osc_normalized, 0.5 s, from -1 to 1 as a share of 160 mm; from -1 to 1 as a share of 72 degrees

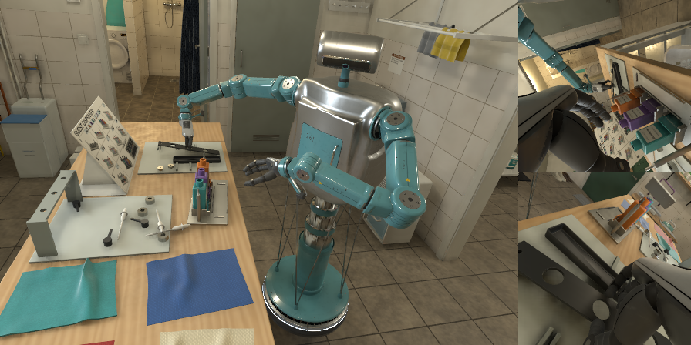R 368 -583 36, 0 0 -100, 48 88 0, 23, tips 17 20 107, 17 72 108, 6 45 64. L 465 -5 200, 70 -54 -47, 60 80 -2, 59, tips 15 -10 125, 24 -84 126, 7 -84 126. Base. Camera 1053 694 740, -58 -64 -49, -77 63 8

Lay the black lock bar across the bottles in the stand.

[0.001, -0.004, 0.013, 0.028, 0.041, 0.000, 0.84, 0.000, 0.000, 0.000, 0.000, 0.000, 0.000, 0.000, 0.000, 0.000, 0.000, 0.000, 0.000, 0.000, 0.000, 0.000, -0.24, 0.000, 0.000, 0.000, 0.000, 0.000, 0.000, 0.000, 0.000, 0.000, 0.000, 0.000, 0.000]
